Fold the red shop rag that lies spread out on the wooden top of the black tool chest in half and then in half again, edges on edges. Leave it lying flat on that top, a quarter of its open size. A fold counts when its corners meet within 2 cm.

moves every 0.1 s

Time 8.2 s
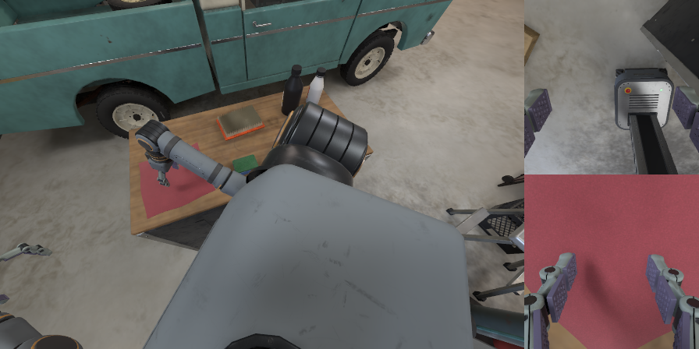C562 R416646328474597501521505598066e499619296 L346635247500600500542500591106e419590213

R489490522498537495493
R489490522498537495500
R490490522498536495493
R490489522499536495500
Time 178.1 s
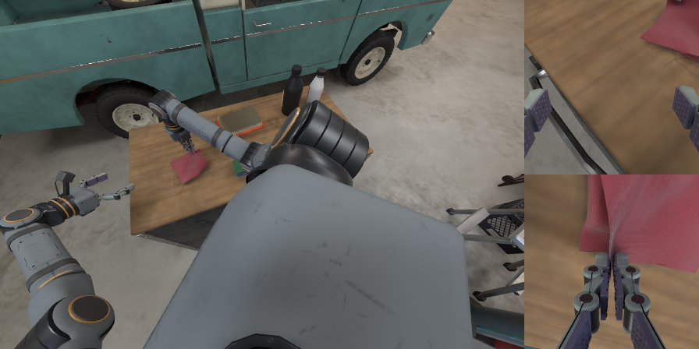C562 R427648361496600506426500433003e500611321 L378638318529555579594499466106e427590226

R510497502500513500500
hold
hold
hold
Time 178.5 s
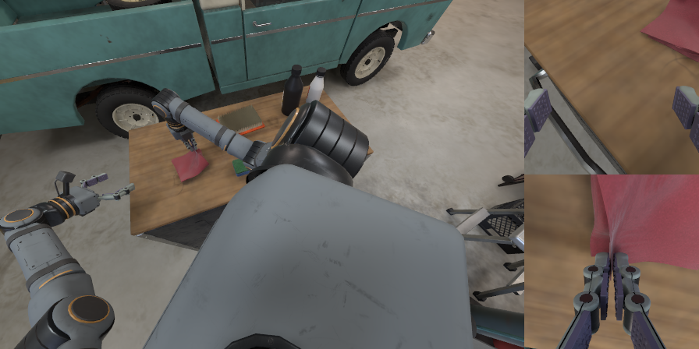C562 R429648362496600506419500442003e502611322 L378638318529555579594499466106e427590226

hold
R502499498498499503500
R503500499495499507500
R504501500493499510500
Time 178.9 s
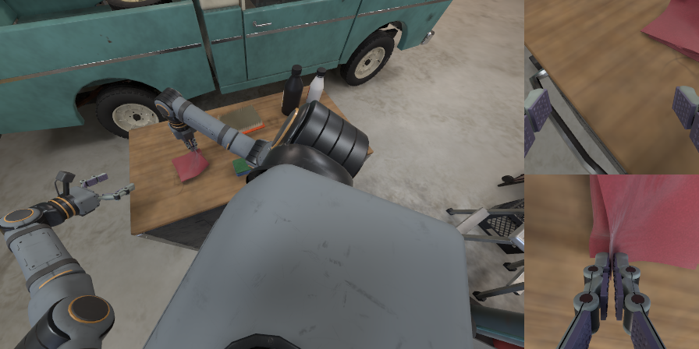C562 R430648362492600503419496441003e504611324 L378638318529555579594499466106e427590226

R505501501491498513500
R505502501490498513500
R505501500490498513500
R504501500490498513500
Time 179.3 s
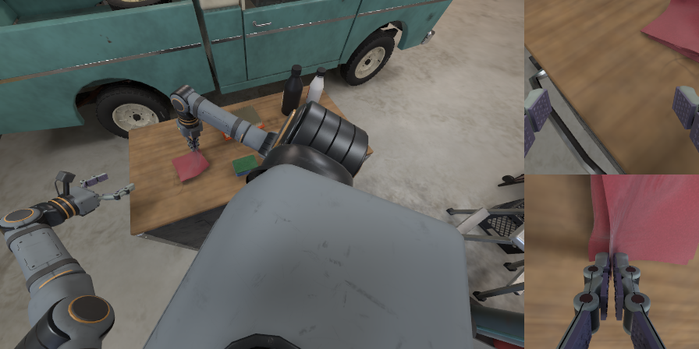C562 R431649363479597492422478441003e513609329 L378638318529555579594499466106e427590226

R505502499490498513500
R505502500490499513500
R505502500491499512500
R505503500491499512500
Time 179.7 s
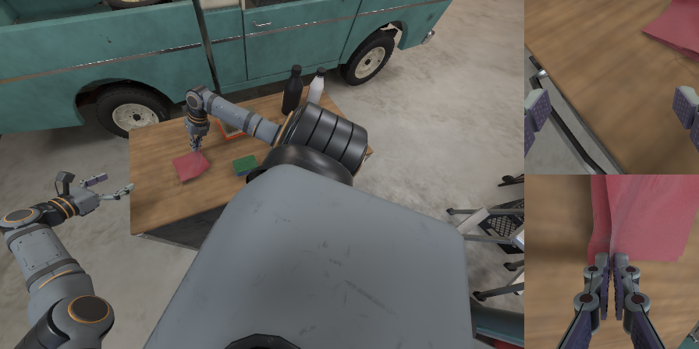C562 R432650363466592482427462443003e523605334 L378638318529555579594499466106e427590226

R504504500491498512500
R504504500490498512500
R504503499490499512500
R504503500491499511500
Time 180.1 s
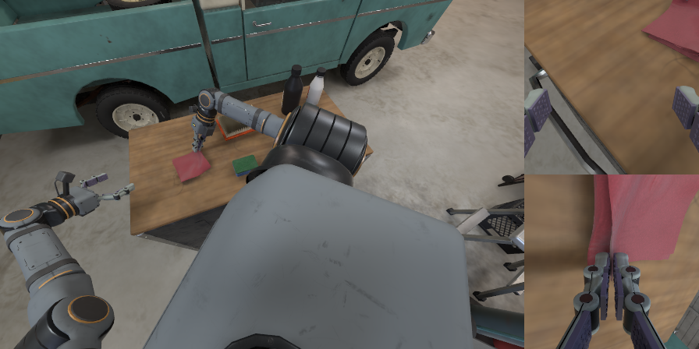C562 R433652363454584471435446447003e528603336 L378638318529555579594499466106e427590226

R503502499493500510500
R502501500495500507500
R502500499
hold
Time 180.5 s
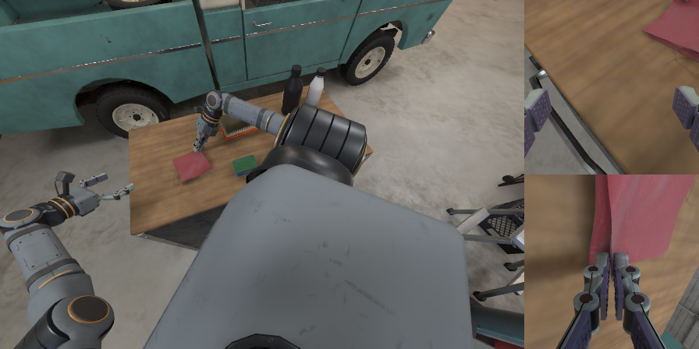C562 R434653364448579467439439450003e531601337 L378638318529555579594499466106e427590226

hold
hold
R501497498503497498500
R500496498504494496500
R500495497506491494500
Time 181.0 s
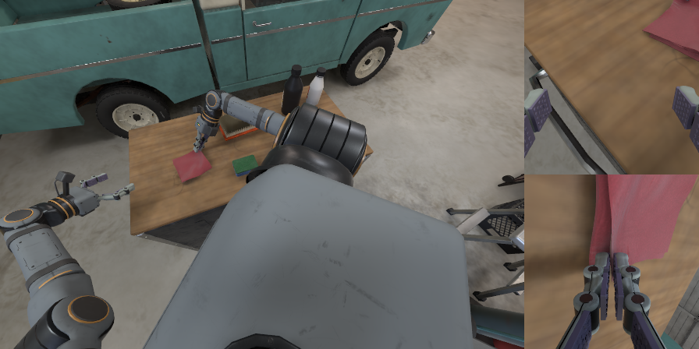C562 R434652364450580467439441447003e530601337 L378638318529555579594499466106e427590226

R500495496506491493500
R500496496505493495500
hold
hold
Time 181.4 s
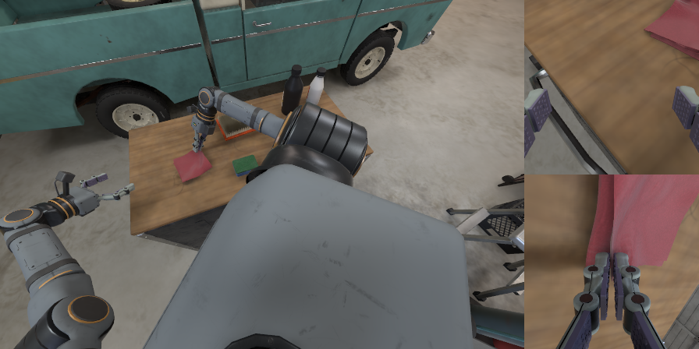C562 R434651363458585468441447439003e526602337 L378638318529555579594499466106e427590226

hold
hold
hold
R501500500498503502500
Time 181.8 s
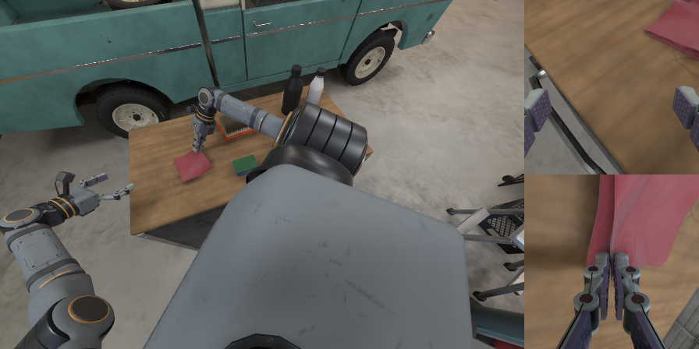C562 R433651363458585468441448439003e526603337 L378638318529555579594499466106e427590226

R501501501496507504500
R502502501494509506500
R503501501494510506506
R503499500496507505500
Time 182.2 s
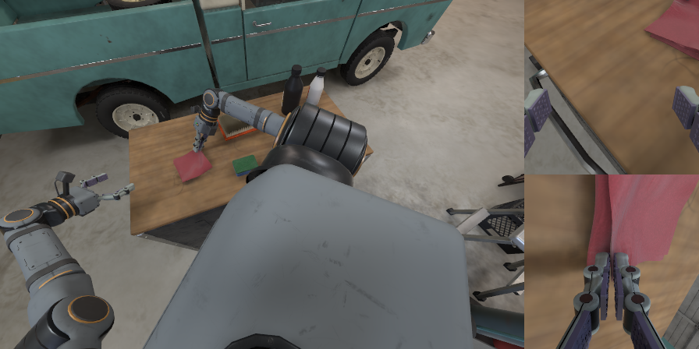C562 R434652364451581467439441447003e530601337 L378638318529555579594499466106e427590226

R502497499498504503510
R501496499
R500495499500501501505
R501495499
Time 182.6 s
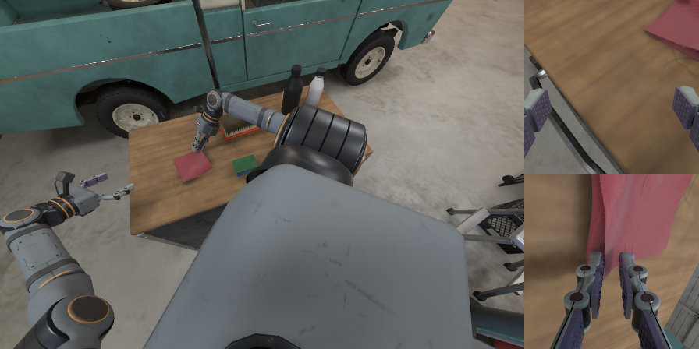C562 R434652364448579467439439450017e532601338 L378638318529555579594499466106e427590226

R502495499500500500504
R505494501
R508493504500500499506
R511489506503500497500
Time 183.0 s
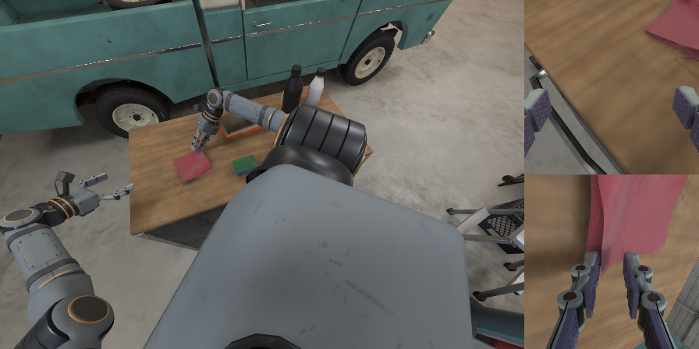C562 R435650364448579467438439450026e533599339 L378638318529555579594499466106e427590226

R511485506506501494512
R507479501510502489500
R500476495513505485518
R490477488515505483500
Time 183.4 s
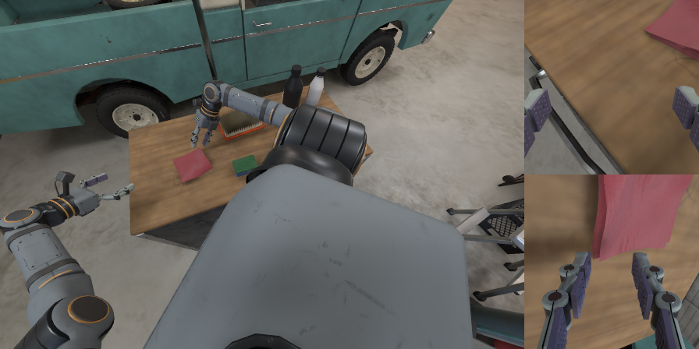C562 R437646366454585473433447447039e534597341 L378638318529555579594499466106e427590226

R481481483516505481517
R473488479515504481500
R470494477514503481500
R477497481510502486500
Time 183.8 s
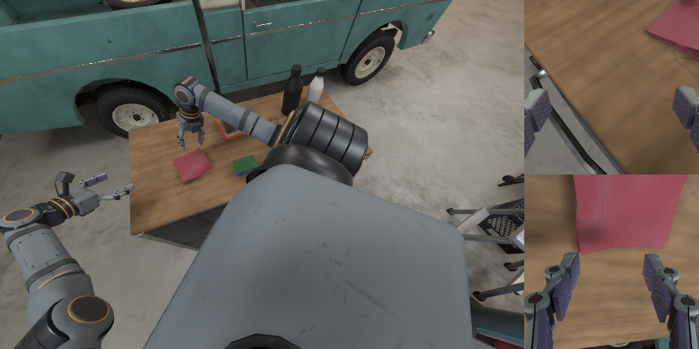C562 R430641361474596492421474444060e517607332 L378638318529555579594499466106e427590226

hold
hold
R501499497501500499500
hold
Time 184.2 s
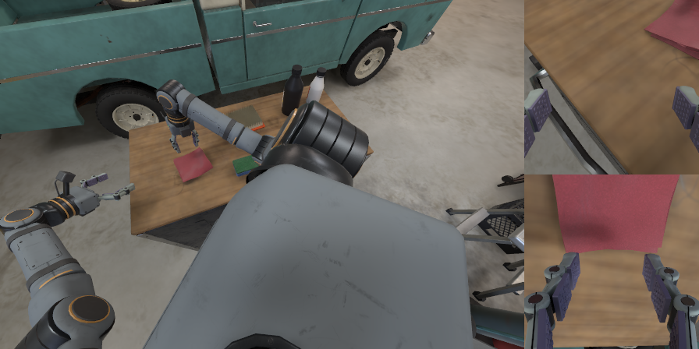C562 R427641358481598497419483443060e509610327 L378638318529555579594499466106e428590226

hold
hold
R500500487501499499490
R502502474502499498474
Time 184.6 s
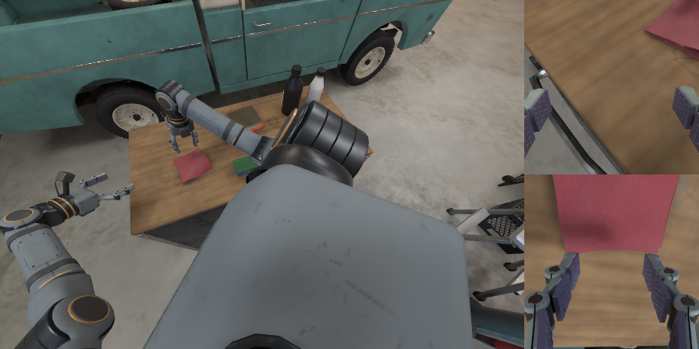C562 R427641357481598498419483443059e508610326 L378638318529555579594499466106e427590226

R503504460504497497500
R504505451505497497468
R503505446505496497500
R503505445505497496489
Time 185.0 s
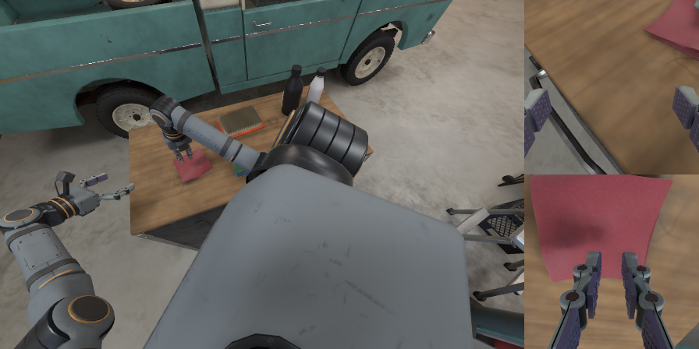C562 R428643344484599502421489440019e507616313 L378638318529555579594499466106e427590226

R503507451504497495500
R503510460504498495500
R502512470503499495500
R503513478502500495500
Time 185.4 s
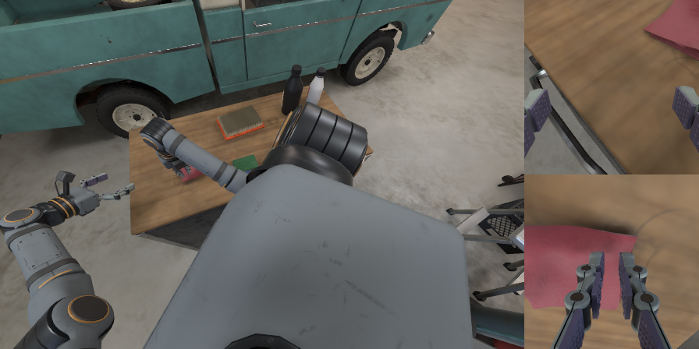C562 R428646330489599506422495437014e503621296 L378638318529555579594499466106e427590227

R502512486
R502511492
R502510496
R503508497
